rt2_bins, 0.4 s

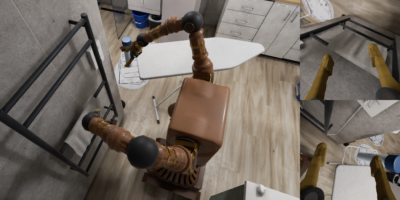R 528 -286 1147, 55 -1 -83, 37 -89 26, 95. L 488 171 1157, 27 -41 -87, -46 74 -49, 77. Camera 104 487 2017, 18 -50 -85, -94 -33 0

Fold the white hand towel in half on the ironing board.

0 129 185 118 111 128 183 34 146 159 112 89 120 170 73
